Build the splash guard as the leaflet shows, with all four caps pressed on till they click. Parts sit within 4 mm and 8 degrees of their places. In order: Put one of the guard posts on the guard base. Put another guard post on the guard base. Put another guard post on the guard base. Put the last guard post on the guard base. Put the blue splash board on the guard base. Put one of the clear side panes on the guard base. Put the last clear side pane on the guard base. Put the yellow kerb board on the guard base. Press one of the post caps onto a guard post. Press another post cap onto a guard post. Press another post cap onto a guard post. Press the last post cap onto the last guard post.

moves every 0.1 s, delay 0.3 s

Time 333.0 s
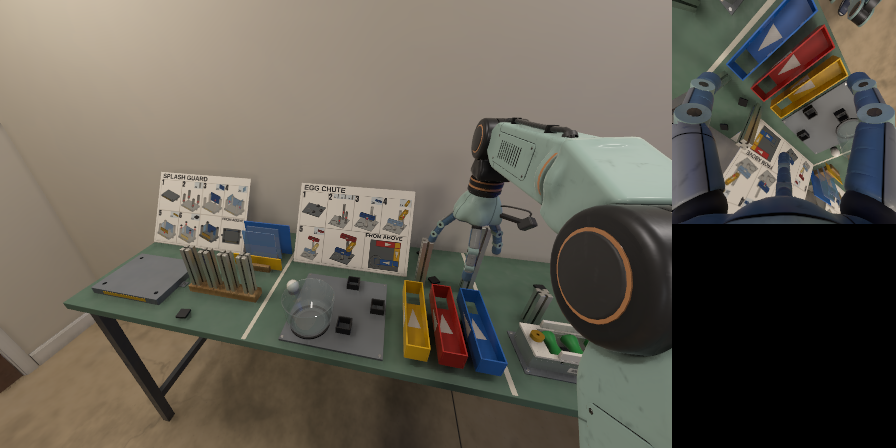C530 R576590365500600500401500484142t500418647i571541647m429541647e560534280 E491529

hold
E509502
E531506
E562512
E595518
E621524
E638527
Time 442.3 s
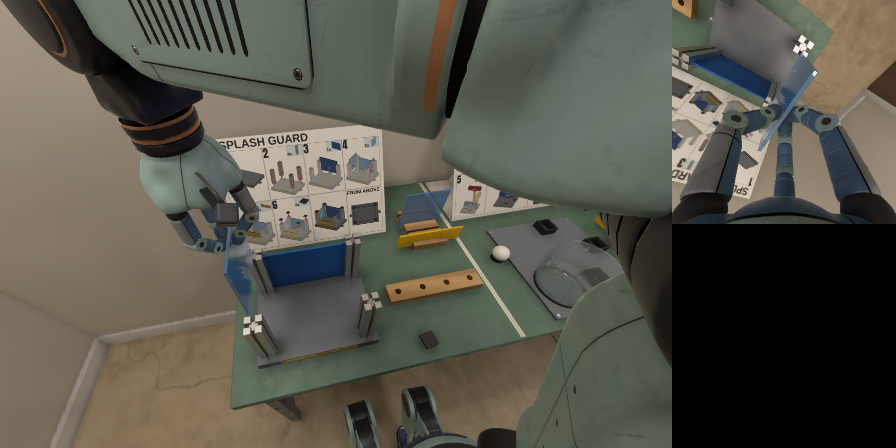C548 R464571300502600501402502480001t500489646i505505646m494505645e538514256 E488548

hold
R500503499501500499500
R500506498502500498500
R500505499
hold
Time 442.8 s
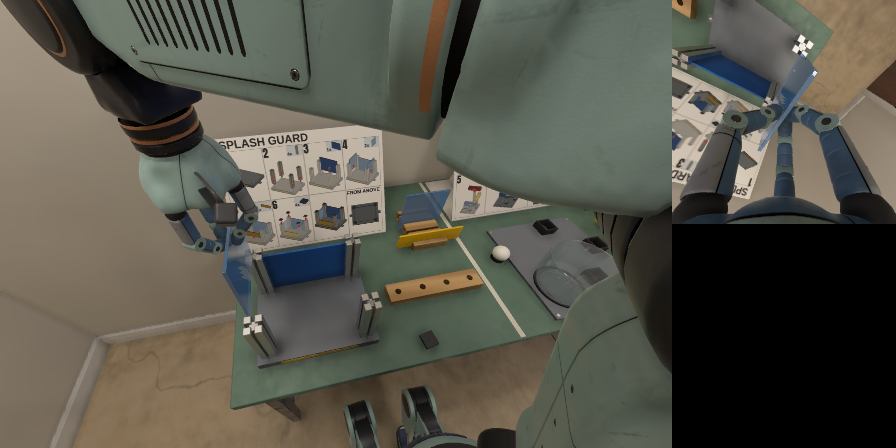C548 R464572300503600501402503481001t500489646i505505646m494505645e538514256 E488548

hold
R500500500
hold
hold
hold
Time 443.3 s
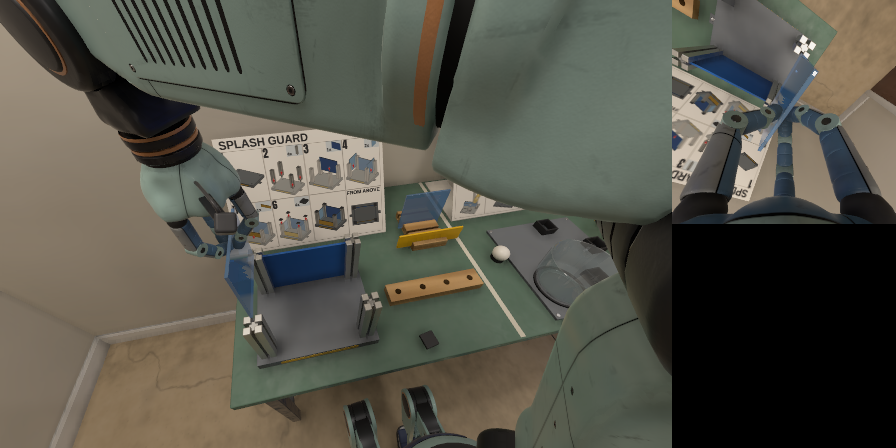C548 R464573300504600502402504481001t500489646i505505646m494505645e538514256 E488548

R501500500
R501501499
R501501499
R500501500
R500502500
R500503500
R500502500
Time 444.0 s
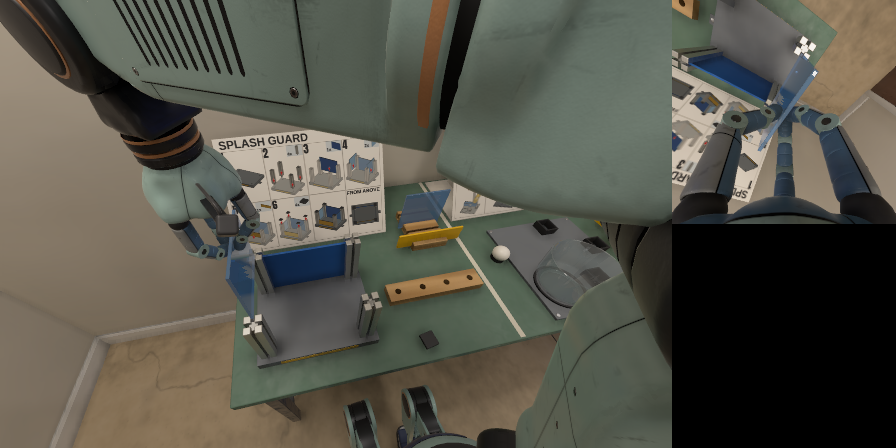C548 R465574300504600502402504481001t500489646i505505646m494505645e538514256 E488548

R500502500
hold
R500501500
hold
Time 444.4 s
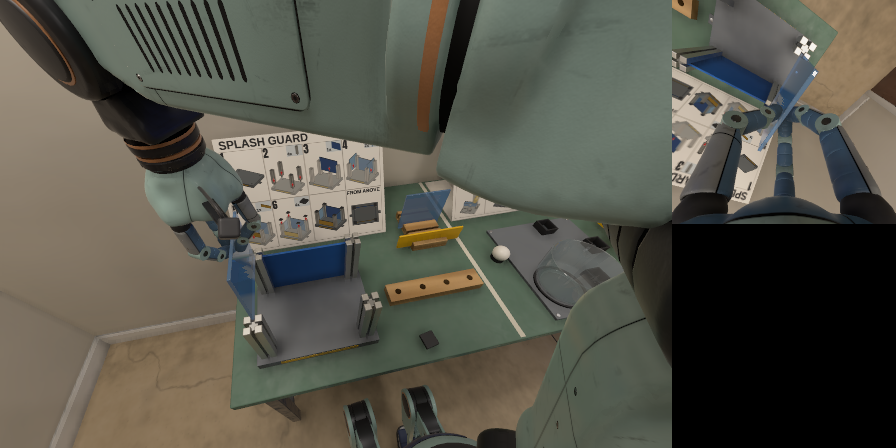C548 R465575300504600502402504481001t500489646i505505646m494505645e538514256 E488548

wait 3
R500501500
R500502500
R500503500
R500503500
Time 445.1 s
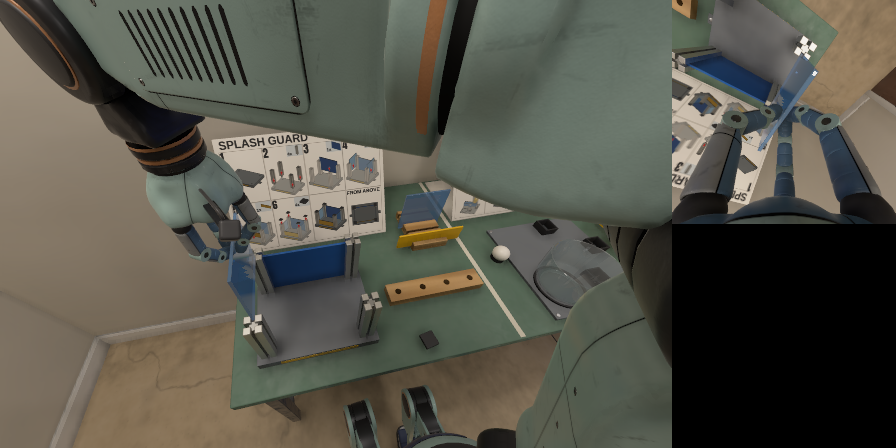C548 R465576300504600502402504481001t500489646i505505646m494505645e538514256 E488548

R500504500
R500504500
R500503500
hold
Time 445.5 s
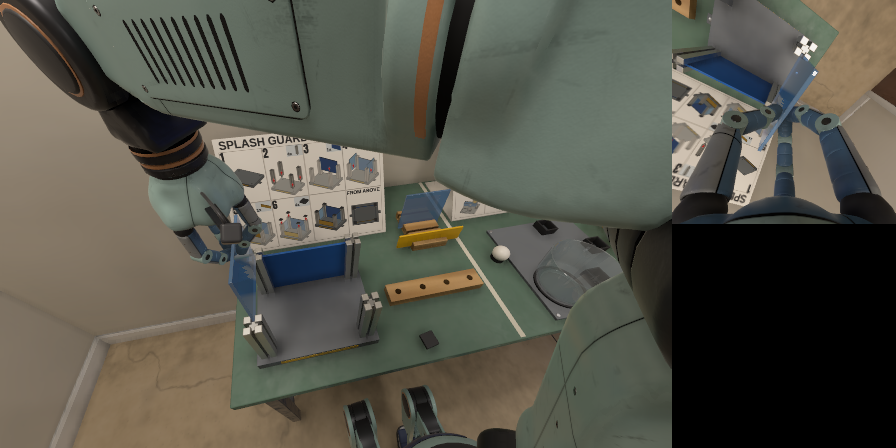C548 R465577300504600502402504481001t500489646i505505646m494505645e538514256 E488548

hold
hold
hold
hold
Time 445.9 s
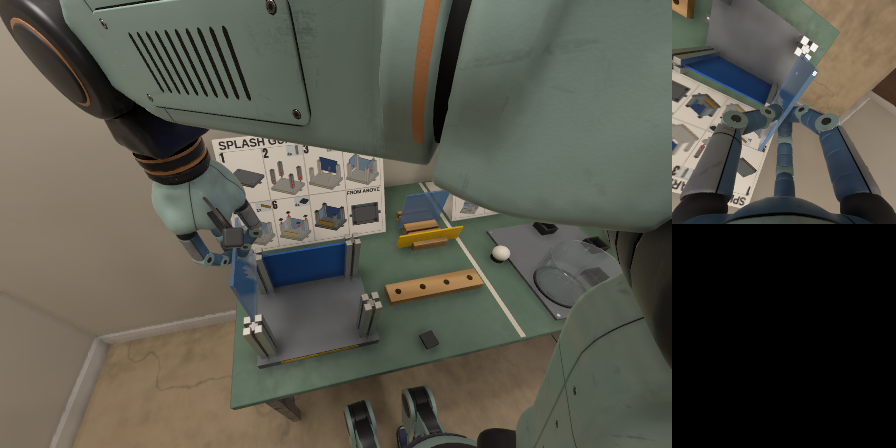C548 R465578300504600502402504481001t500489646i505505646m494505645e538514256 E488548

R501503500
R501507500
R500511500
R499514500
R500516500
R500516500
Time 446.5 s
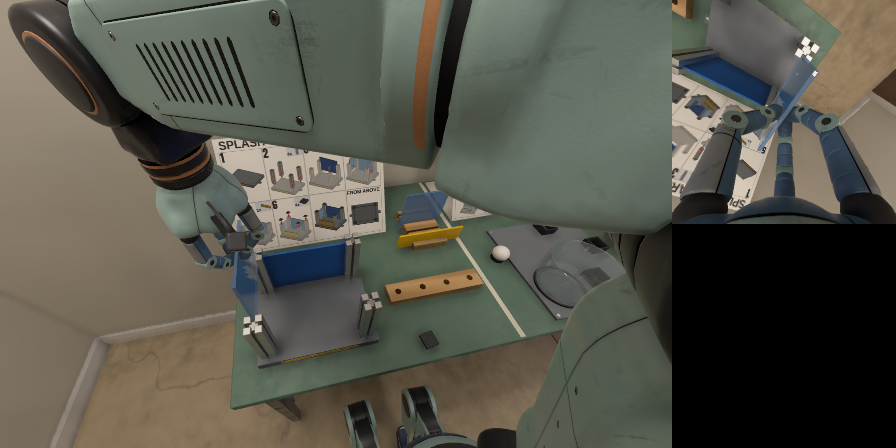C548 R465581300504600502402504481001t500489646i505505646m494505645e538514256 E488548

R501515500
R501515500
R500515500
R500515500
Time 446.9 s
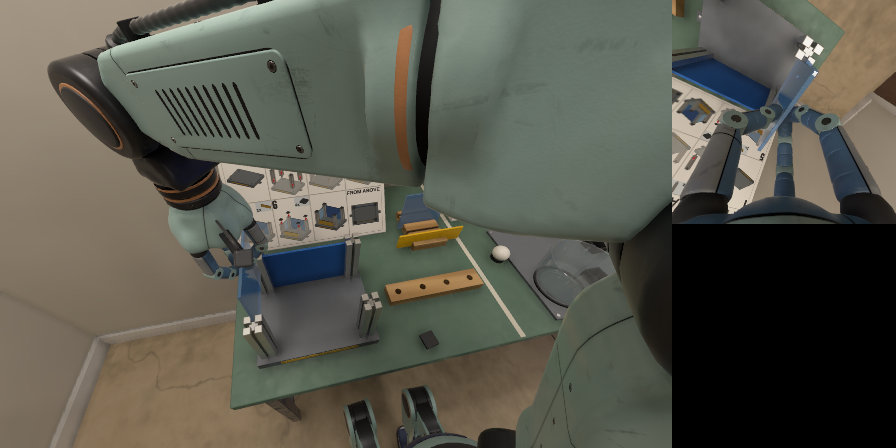C548 R465588300504600502402504481001t500489646i505505646m494505645e538515257 E488548

R500516500
R500515500
R500515500
R499515500
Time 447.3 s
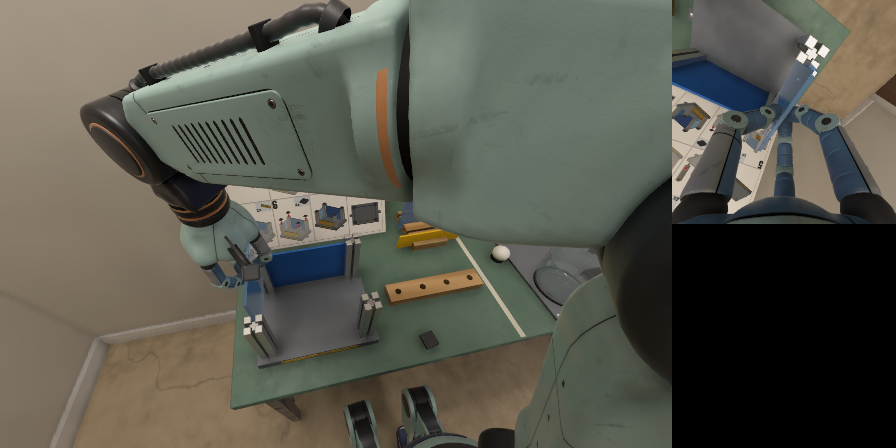C548 R465595300504600502402504481001t500489646i505505646m494505645e537515257 E488548

R500515500
R500515501
R500515501
R500514501
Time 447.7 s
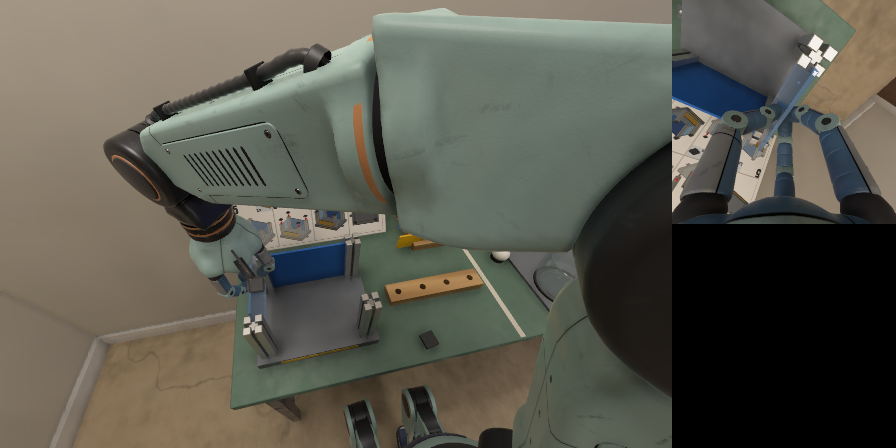C548 R465602300504600502402504481001t500489646i505505646m494505645e535516258 E488548

R500511500
R500507499
R500504500
R500502500
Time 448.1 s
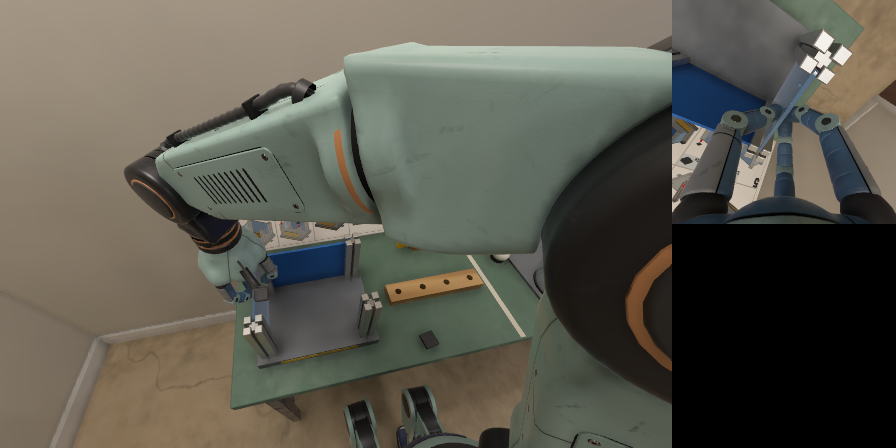C548 R465608300504600502402504481001t500490646i505505646m494505645e534516259 E488548

hold
hold
hold
R500501500t500515492i484489488m515490489
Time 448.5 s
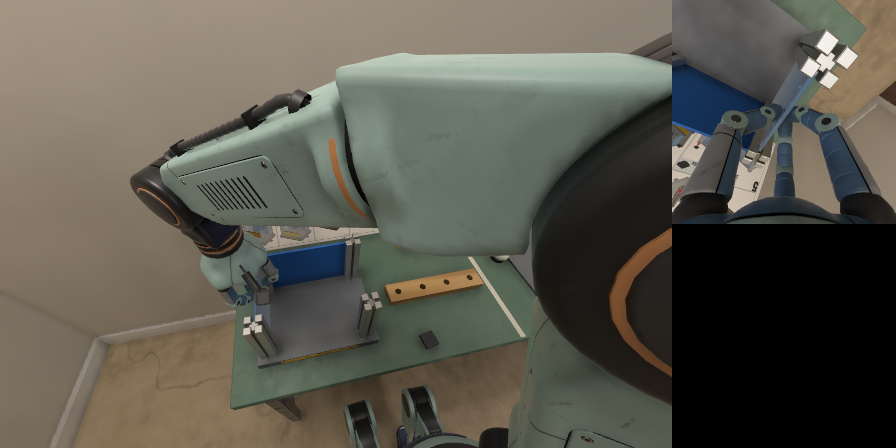C548 R465609300504600502402504481001t500489646i505505646m494505645e533516259 E488548

Rt500505496i495495494m505496495
Rt500494500i508502500m493502501
Rt500491500i512505501m489505502
Rt500491501i513506502m489505503
Ri509504502
Rt500498500i503502500
Rm499500500
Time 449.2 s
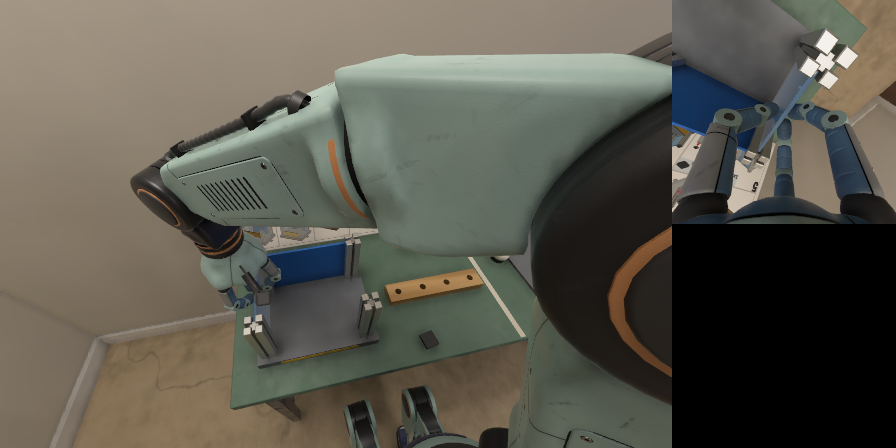C548 R465610300504600502402504481019t500481646i515509646m485509646e533516260 E488548

Rt500501500i499500500
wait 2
R500492499
R501483499499500501500
R502475500499500502500
R505472501499501503500
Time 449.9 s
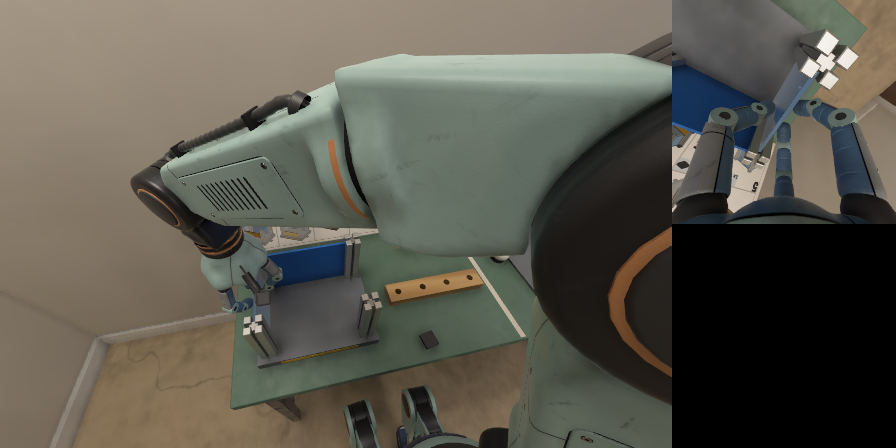C548 R465609300504600502402504481024t500480647i517510647m482510647e534516259 E488548

R511475506499505502500
R519485512499508501500
R525494517499511501500
R529499519500513500500
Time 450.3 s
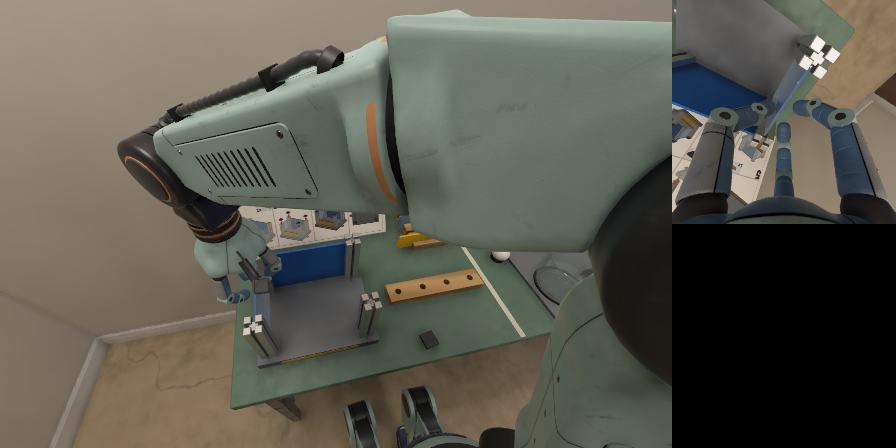C548 R466598300500600501402501482024t500480647i517510647m482510647e539514257 E488548

R530500519501513499500
R530499518500513499500
R531500518500514500500
R531501518500514500500
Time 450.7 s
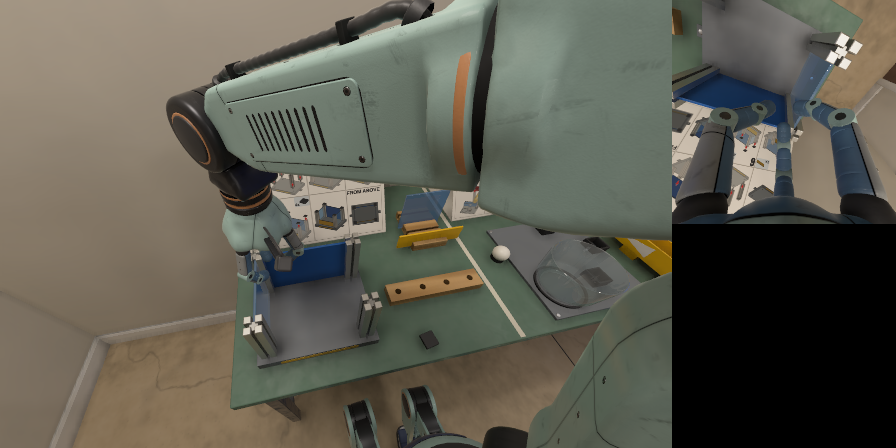C548 R477596308500600500400500499024t500480647i517510647m482510647e545513255 E488548

R532501519501514499500
R531501519501513499500
R531499518500513500500
R531498517500513500500
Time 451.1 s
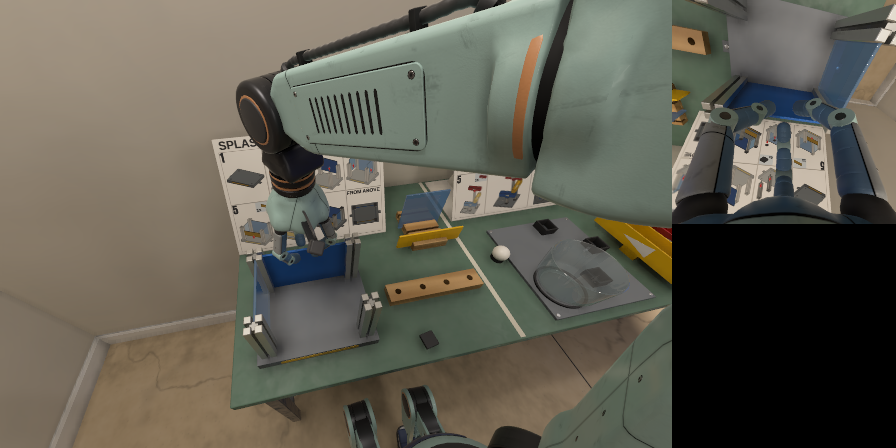C548 R491596316499600500402499520024t500480647i517510647m482510647e548512253 E488548

R531498517500513499500
R531499518500514499500
R530500520501514499500
R529501520501513499500
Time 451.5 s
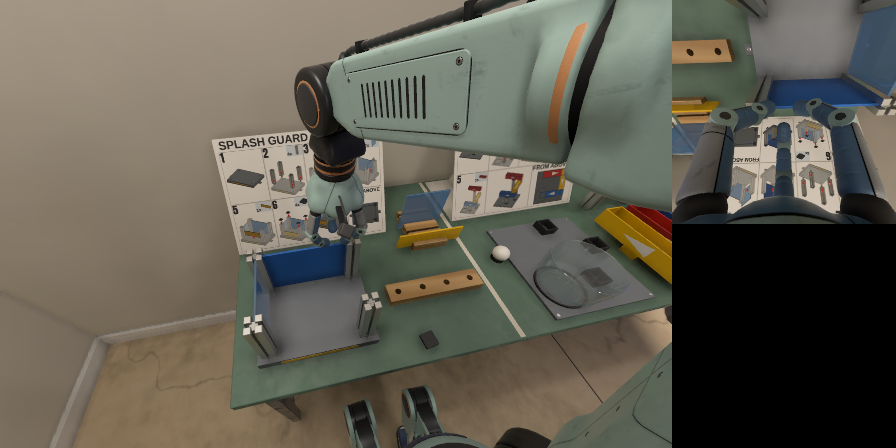C548 R505595324499600500408499539024t500480647i517510647m482510647e550512252 E488548

R528502521500513499500
R527502522500513500500
R527503523500513500500
R526503524501513499500
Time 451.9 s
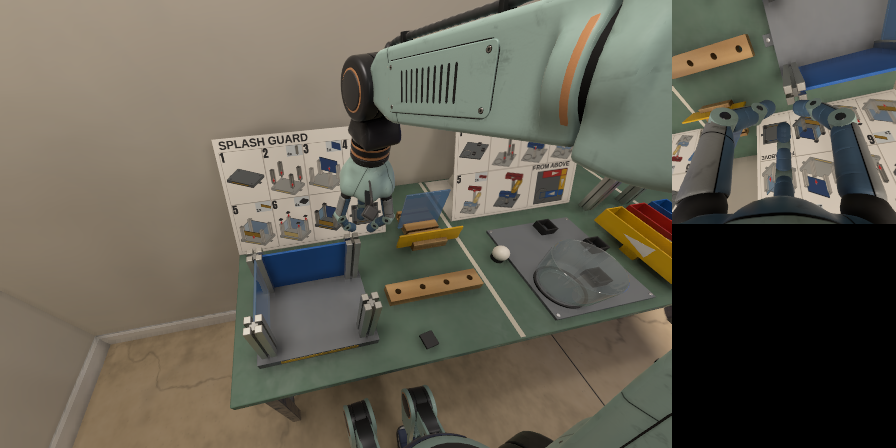C548 R518596332500600500418500557024t500480647i517510647m482510647e549512254 E488548

R527504525501513499500
R528504525500513499500
R527504524500513500500
R526504524501512500500
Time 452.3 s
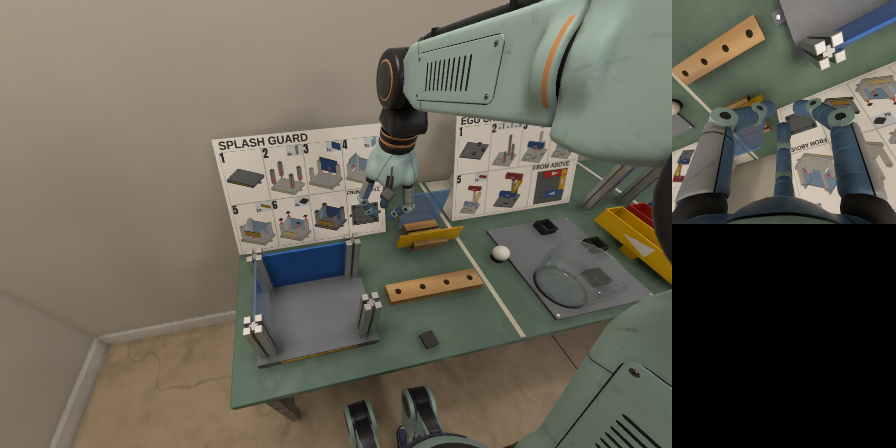C548 R530597343500600500431500573024t500480647i517510647m482510647e549515261 E488548

R527504523501512499500
R527504523500513499500
R526504524500513500500
R527504525501513500500
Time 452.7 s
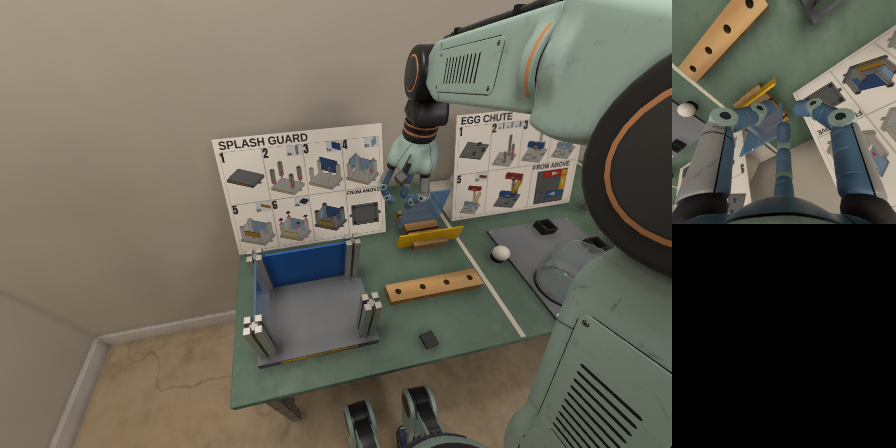C548 R542598353499600500447500585024t500480647i517510647m482510647e550518270 E488548

R527504524501513499500
R526504523500513499500
R523508521500512500500
R519513518501509500500
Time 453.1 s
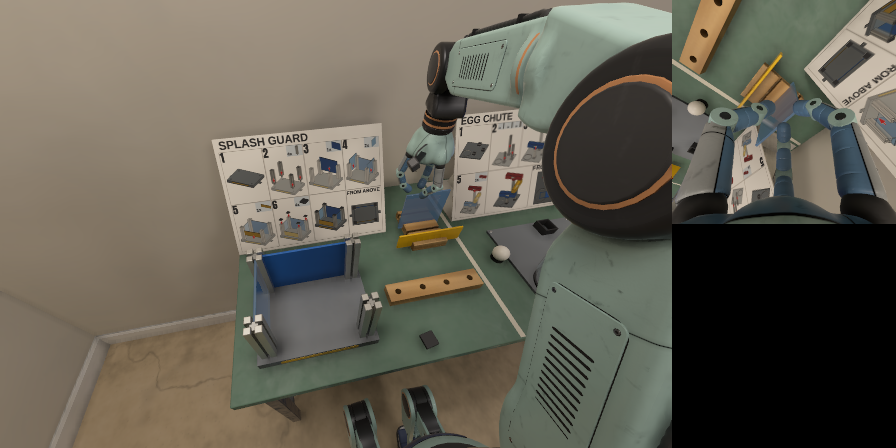C548 R554600364500600500465500593024t500480647i517510647m482510647e552523279 E488548

R511514510501505500500
R503513503
R500509500
R499505500
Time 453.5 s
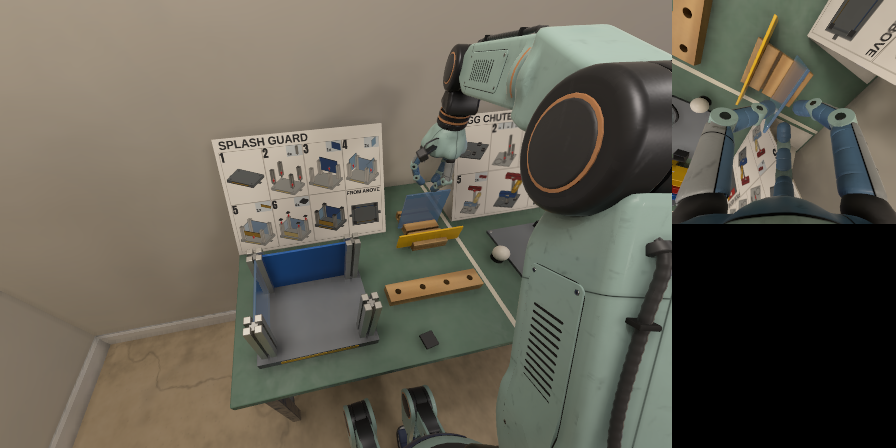C548 R563604372500600500480500598024t500480647i517510647m482510647e555528287 E488548

hold
R500501500
hold
hold
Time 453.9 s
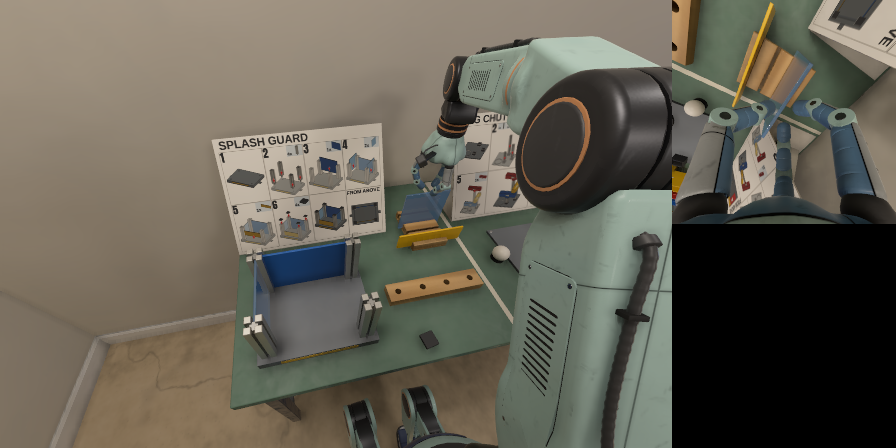C548 R563608373500600500480500598024t500480647i517510647m482510647e555528288 E488548

hold
R500503500
R500506500
R500509500
R501511500
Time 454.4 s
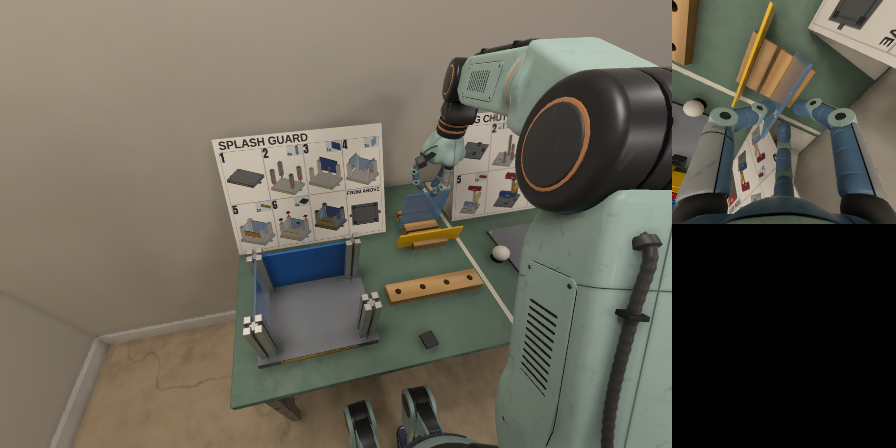C548 R564608373500600501480499598024t500480647i517510647m482510647e555528288 E488548

R500510500
R500508500
hold
R500501500
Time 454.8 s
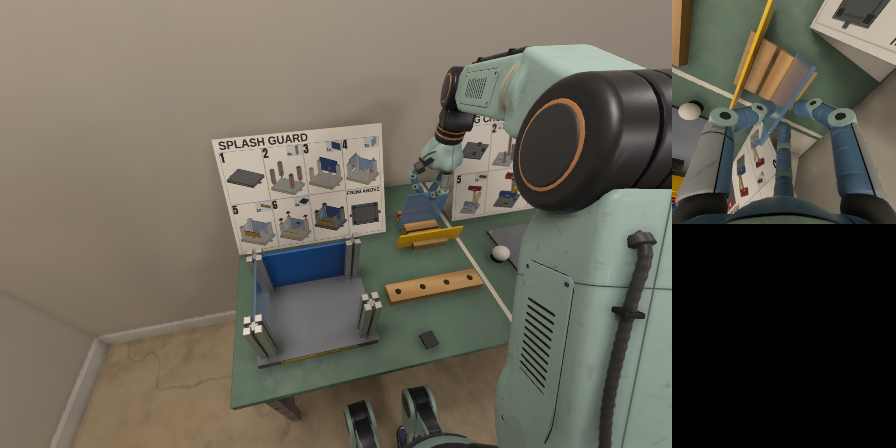C548 R564613373500600500480500598024t500480647i517510647m482510647e555529288 E488548

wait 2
Rt500505500i496497500m505498500
hold
Rt500505500i496497500m505497500
Rt500505500i495497500m505497500
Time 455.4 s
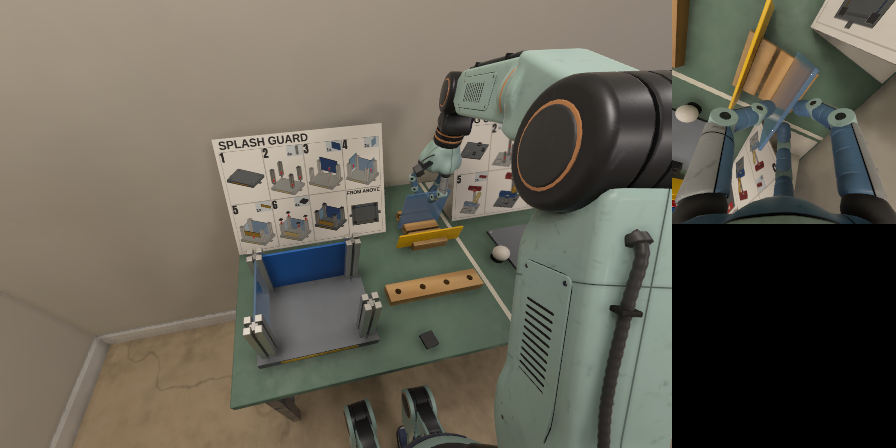C548 R564614373500600500480499598023t500481647i517510647m483510647e555529289 E488548

Rt500505500i495497500m505497500
Rt500505500i495497500m505497500
Rt500500499i495497500m501499500
Ri494496499m500499499
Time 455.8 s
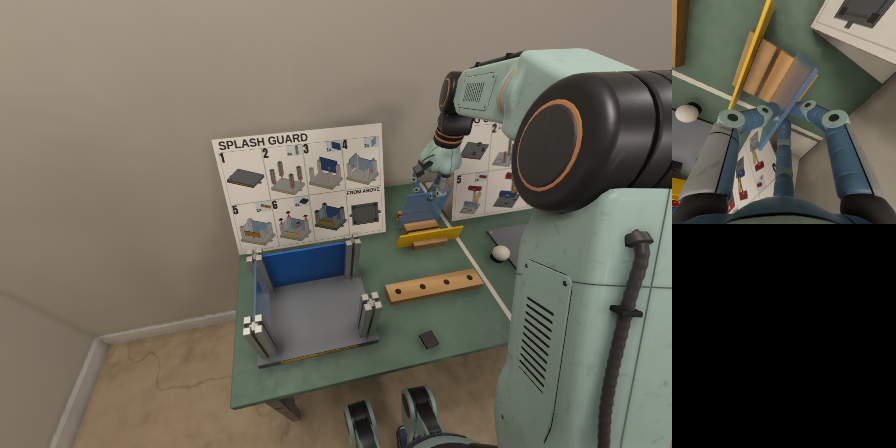C548 R564613373500600500480499598010t500487647i512507647m489507647e555529289 E488548

Rt500500499i494496499
Rt500509497i492495495m509494495
Rt500516493i486491489m517490490
Rt500520489i481488484m522487485
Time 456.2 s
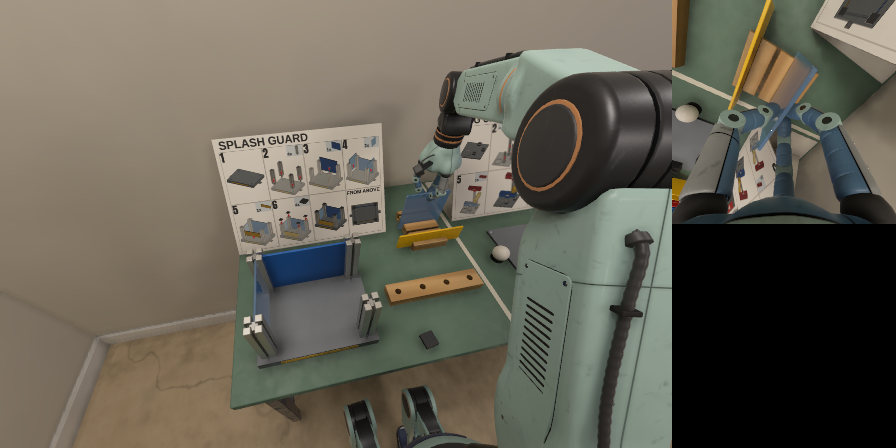C548 R564614373500600500480499598006t500486647i507505648m490506647e555529289 E488548

Ri481487485m519487486
Rt500518490
Ri482487486
hold
hold
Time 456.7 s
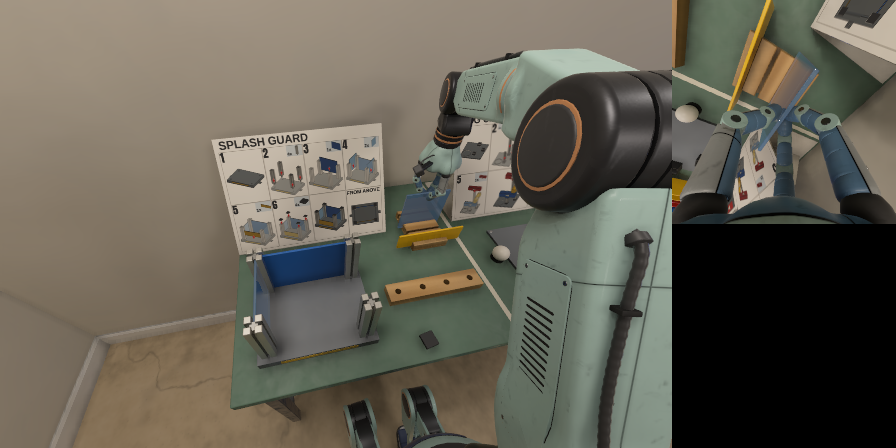C548 R564614373500600500480500598001t500489646i505505646m494505645e555529289 E488548

R500493500
R500486500
R500478499i483486486
R500472498
R499471496500498500500
R497472493500496500500m517487487
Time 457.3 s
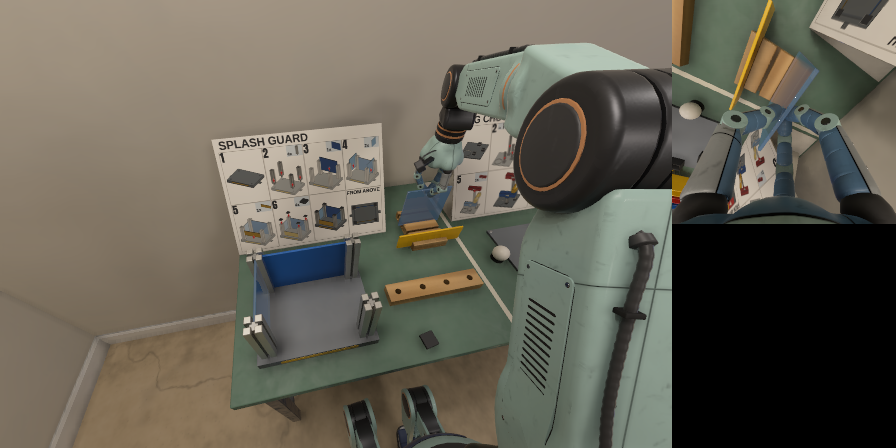C548 R564608372500600501480499598001t500489646i505504646m494505645e555528287 E488548

R495472489500495500500
R493473485500494500500
R492475484499493500500
R491477484499492500500
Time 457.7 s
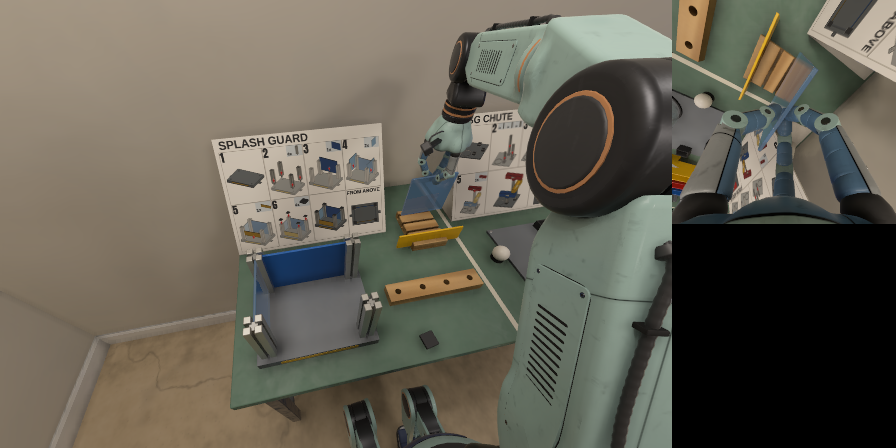C548 R562596369500600501475499597001t500489646i506504646m494504645e555525283 E488548

R489480483500488500500
R486483481500484500500i484485486m516486487
R484486479499483500500
R484488478499483500500
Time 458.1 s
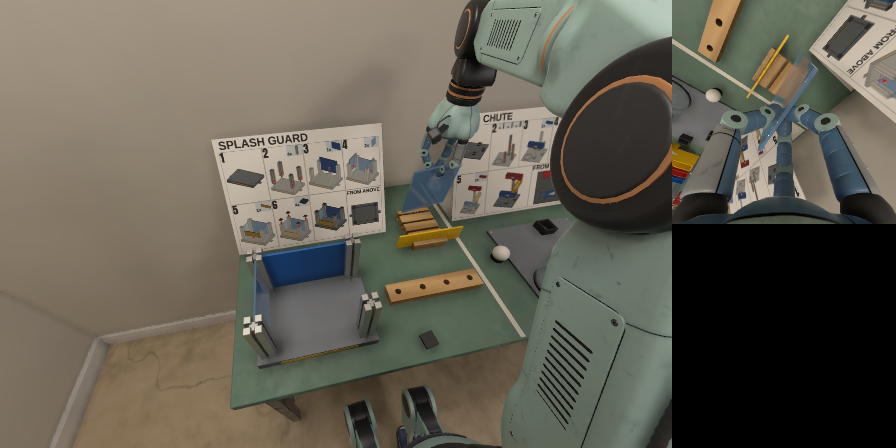C548 R558585362500600501462499592001t500489646i506504646m494504645e553520275 E488548

R484488478500482500500
R485488478500483500500
R484488478499483500500
R483488478499482500500
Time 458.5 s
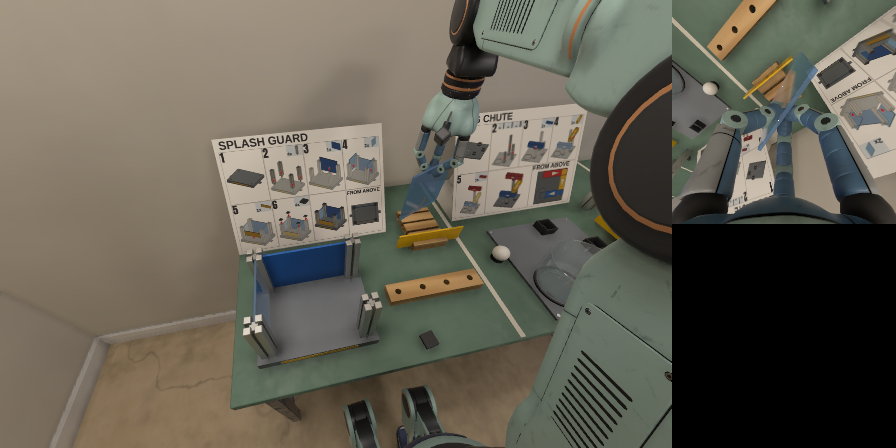C548 R551580353500600501439499579001t500489647i506504646m494504645e551516265 E488548

R483488478500482500500t500519489i485485487m516486487
R483487478500483500500
R482487478500483500500
R482488478499483500500
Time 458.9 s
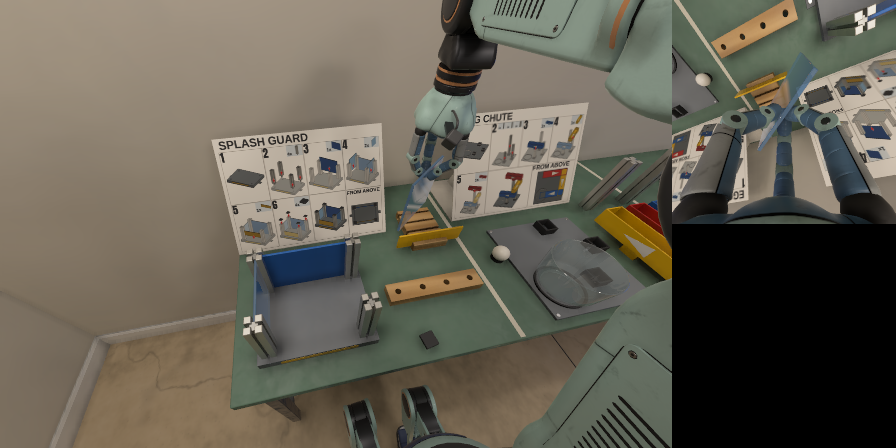C548 R544575343500600501420500560001t500489647i506504646m494504645e550513256 E488548

R482489478499482500500
R482492479499482500500
R481495479500483500500
R479498479500483499500m515485488
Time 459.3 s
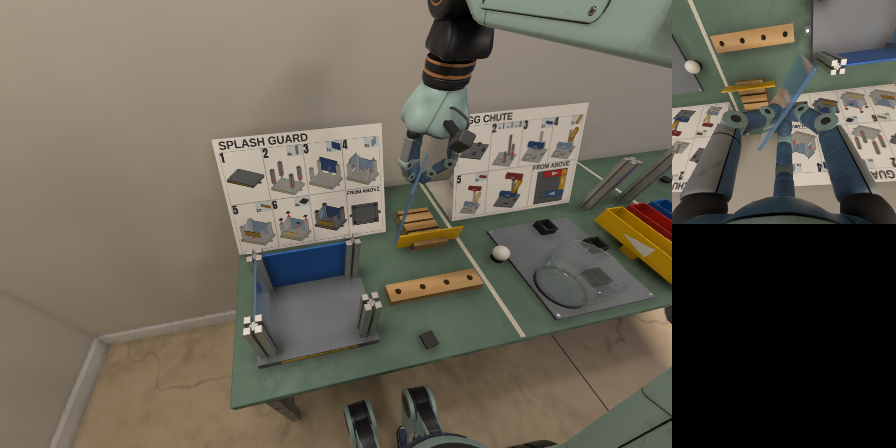C548 R536569333501600501407500537001t500489647i506504646m494504645e551511247 E488548

R478499478499483499500
R479500479499483499500
R479500479500483499500
R479501479500484499500i486485488
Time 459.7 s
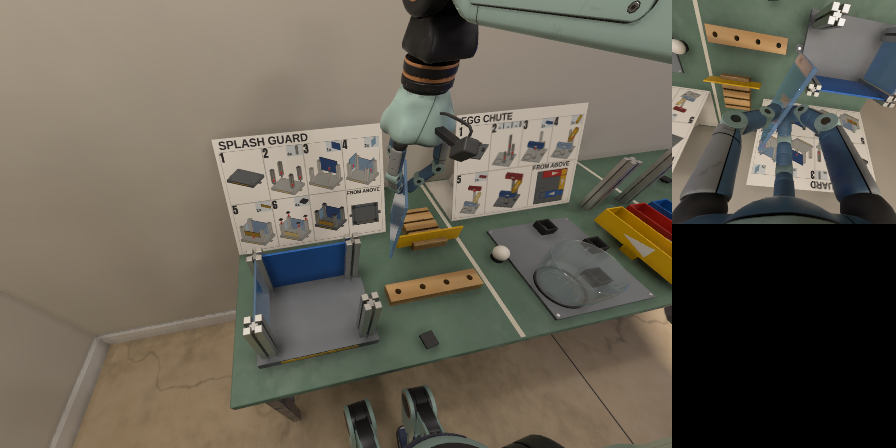C548 R527568324502600501401502512001t500489647i506504646m494504645e554510241 E488548

R479502479499485499500
R481505481499488500500
R486506487499493500500
R492506492
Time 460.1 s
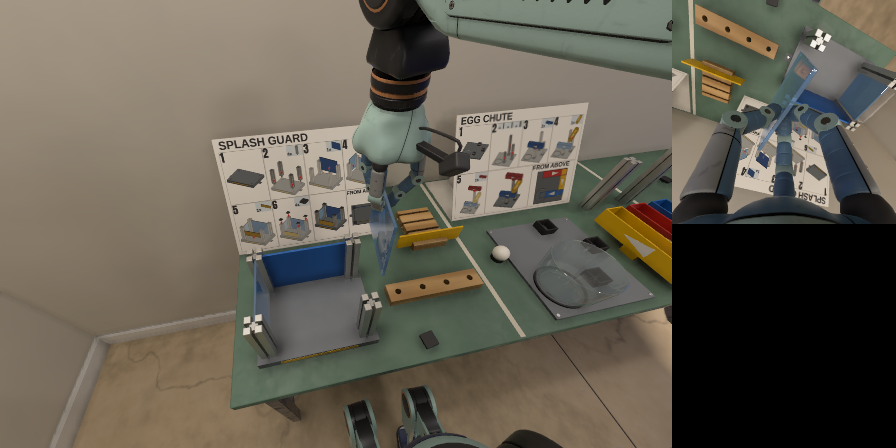C548 R518569315504600501401504487001t500489647i506504646m494504645e557510238 E488548

R496504496t501520488m514485488
R498502497500500501500
hold
hold
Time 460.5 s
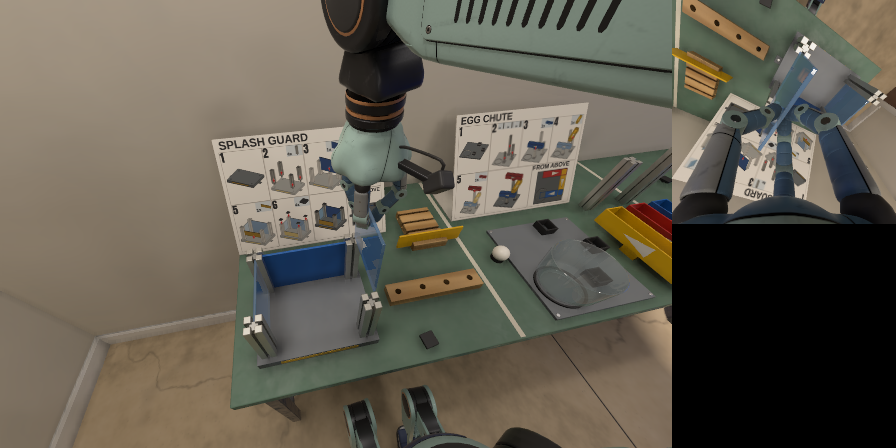C548 R514571310504600501402505481001t500489647i506504646m494504645e559510237 E488548

hold
hold
R500500500
Rt501520488i487485489m513485489
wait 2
R499502500
R499504500501501500500
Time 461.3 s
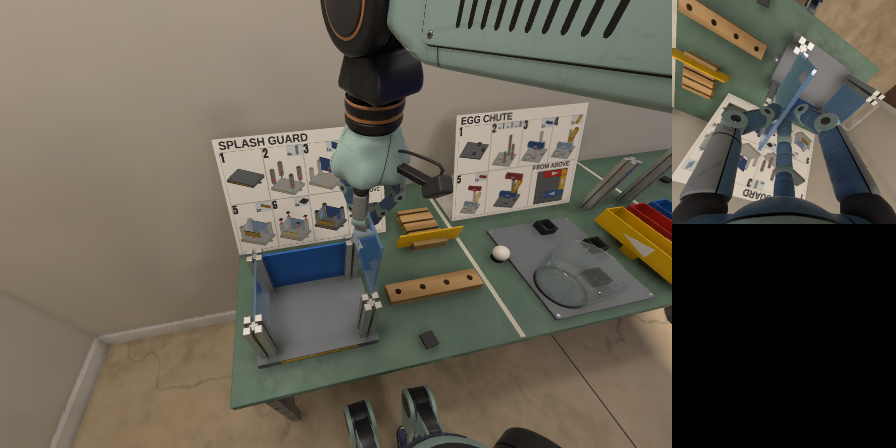C548 R513572310504600501402504480001t500489647i506504646m494504646e559510237 E488548

R499503499
R499501499501500500500
hold
R500500500
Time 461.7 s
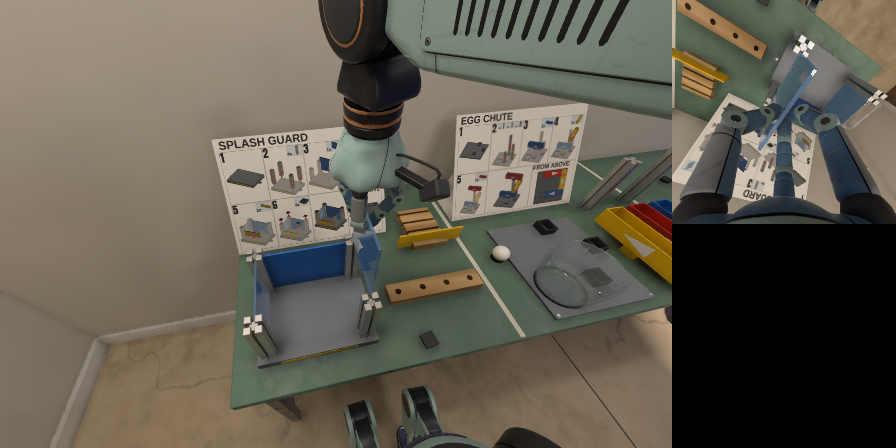C548 R513573310504600502402504481001t500489647i506504646m494504646e560510237 E488548

hold
Rt501521487i488485489m512485489
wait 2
R500500499
R500501499
hold
R500502500
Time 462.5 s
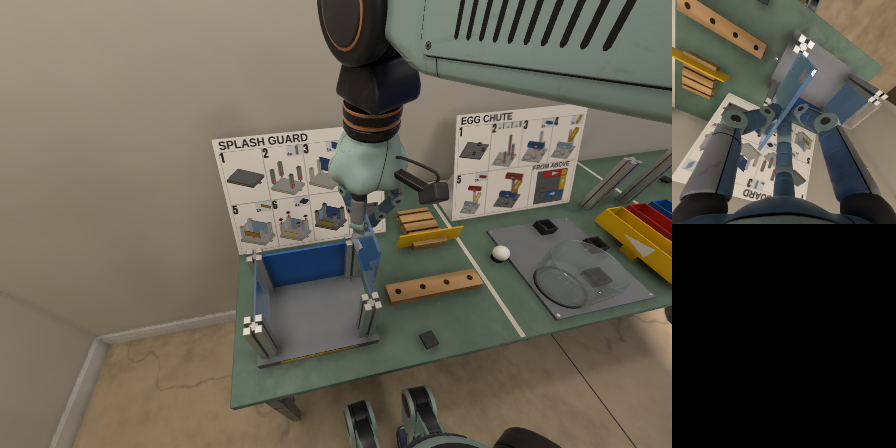C548 R513573310504600502402504481001t500489647i506504646m494504646e560510236 E488548

R500502500
R500502500
R500503500
R500503500t501521487m511484489
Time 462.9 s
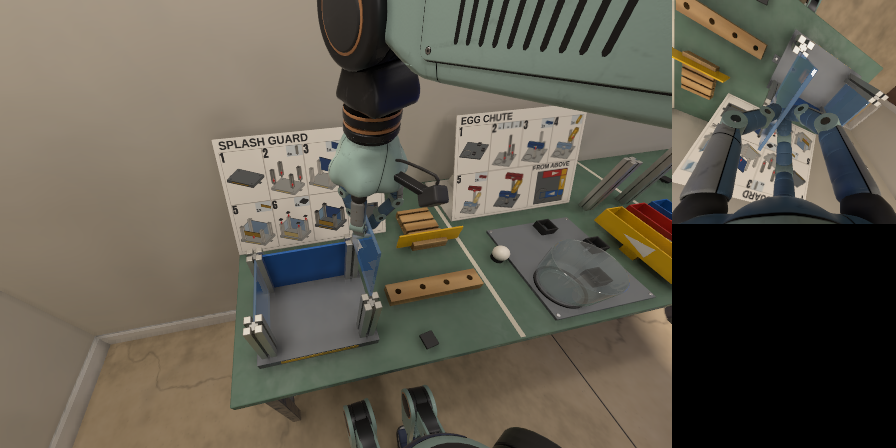C548 R513574310504600503402504481001t500489647i506504646m494504646e560510236 E488548

hold
R500501500
hold
hold
